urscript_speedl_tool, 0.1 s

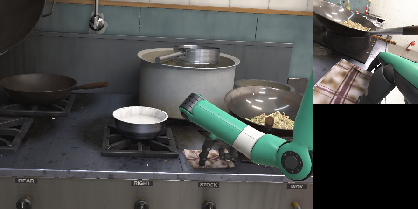R 249 621 1446, -4 96 29, 99 0 14, 63, tips 22 0 155, 22 114 157, 9 54 88. Camera 1442, 2 29 96, 100 -6 0

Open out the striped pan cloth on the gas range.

speedl(in_tool([0.022, 0.000, -0.077, 0.00, 0.00, 0.00]), a=5)
rq_move(112)
set_thumb([0.005, -0.012, -0.004])
set_index([0.000, 0.013, -0.004])
set_middle([0.000, 0.002, -0.012])
